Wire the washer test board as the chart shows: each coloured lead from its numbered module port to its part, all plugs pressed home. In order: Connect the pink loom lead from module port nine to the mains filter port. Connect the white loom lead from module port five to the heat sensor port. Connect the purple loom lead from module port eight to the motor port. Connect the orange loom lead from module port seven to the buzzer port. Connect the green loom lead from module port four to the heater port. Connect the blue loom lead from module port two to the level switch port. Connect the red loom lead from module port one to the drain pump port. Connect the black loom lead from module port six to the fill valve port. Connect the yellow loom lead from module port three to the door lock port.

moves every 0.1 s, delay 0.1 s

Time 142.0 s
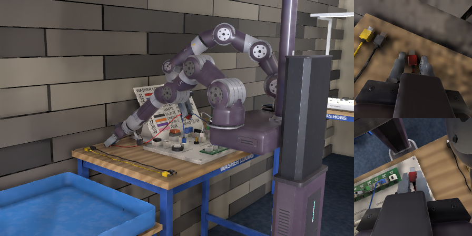C512 R513574642533582453418500443017e550489656 L420618686431564534544500590034e499546622

L501501499500500500466
hold
hold
hold
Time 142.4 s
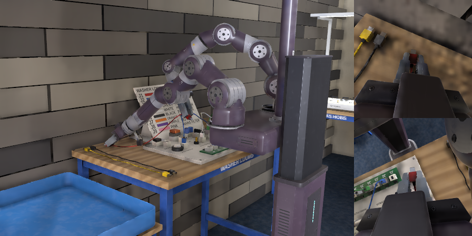C512 R513574642533582453418500443017e550489656 L420618686431564534544500590017e499546622

hold
hold
R501491500 L506489496
R500482501 L510474493
R500475502 L511459493
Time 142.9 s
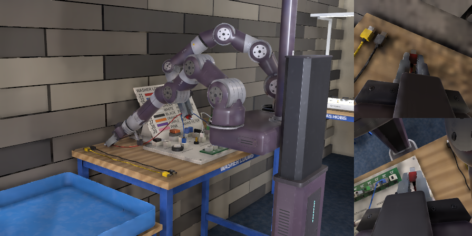C512 R512573642533582453418500443017e550489656 L420617685431564534544500590017e500545621

R499472504499499502500 L512452492500499498500
R498475511496494510500 L516452489501495492500
R498480518492489518500 L522455486502491485500
R499485523491488522500 L530459483503489482500
